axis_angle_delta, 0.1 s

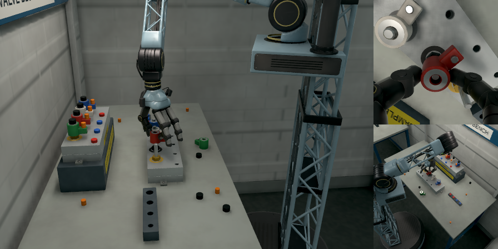R 507 287 130, -3 2 -100, -90 44 4, 33, tips 0 -30 175, 30 95 176, 0 27 177, -30 94 176. Base. Camera 123 1445 684, 20 -90 -39, -97 -23 1

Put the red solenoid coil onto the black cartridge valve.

position: -0.1 -0.1 -0.7; rotation: -0.92 0.37 -0.13 0.1; gripper: 1.9; thumb: 0.0 2.0 -0.7; index: 0.0 0.0 0.0; middle: 0.0 -3.0 -1.2; ring: 0.0 0.0 0.0
base: 0.0 0.0 0.0
